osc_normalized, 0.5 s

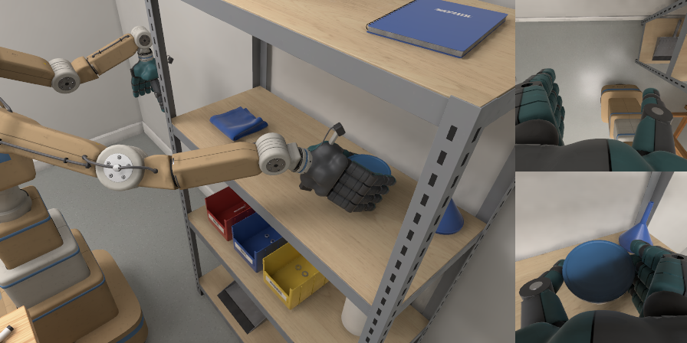R 769 -784 1091, 82 -40 -41, -43 -90 1, 110, tips 0 -73 180, 43 63 184, 14 63 184, -14 63 184, -43 63 184. L 653 241 895, 0 0 -100, 0 -100 0, 156, tips 0 97 180, 43 -93 183, 14 -93 183, -14 -93 183, -43 -93 183. Camera 112 -1184 1718, 47 60 -65, 79 -61 0

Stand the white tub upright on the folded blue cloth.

[-0.185, 0.282, 0.312, -0.056, -0.002, 0.118, -0.14, 0.000, 0.029, -0.003, 0.000, -0.023, 0.000, 0.000, -0.023, 0.000, 0.000, -0.023, 0.000, 0.000, -0.023, 0.000, -0.001, 0.000, 0.001, 0.000, 0.000, 0.000, -1.00, 0.000, 0.000, 0.000, 0.000, 0.000, 0.000, 0.000, 0.000, 0.000, 0.000, 0.000, 0.000, 0.000, 0.000, 0.000]
